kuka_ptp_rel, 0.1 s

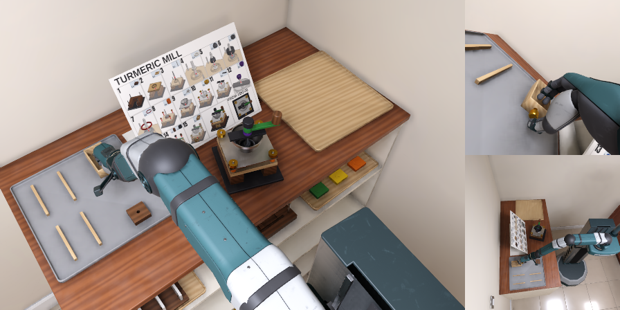R joints 85 76 67 -14 0, 142 -743 43, 2 -26 -97, 9 -96 26, 43, tips 15 18 124, 24 76 125, 6 76 125. Torso joints 861. Base. Camera 218 72 1029, -32 -53 -78, -85 53 -1

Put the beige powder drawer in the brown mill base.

PTP_REL {A1 0.00, A2 0.34, A3 -0.30, A4 -0.04, A5 0.00}
GRIP(41.6)
SET_index({index_x 0.0, index_y -1.1, index_z 0.0})
